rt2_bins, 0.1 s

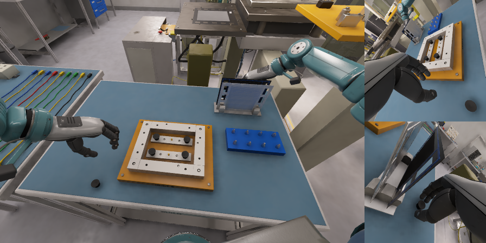R 594 -419 19, 2 3 -100, 57 82 3, 29, tips 15 25 124, 23 68 125, 6 69 125. L 415 138 89, 3 -5 -100, -35 94 -5, 36, tips 15 -21 124, 24 -72 126, 6 -72 125. Base. Head -14 50. Camera 164 -19 445, 63 -16 -76, -24 -97 0

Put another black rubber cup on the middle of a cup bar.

0 128 128 127 128 128 128 177 128 128 128 128 128 128 128 128 128 128 128 128 128 128 128 159 128 128 128 128 128 128 128 128 128 128 128 128 128 128
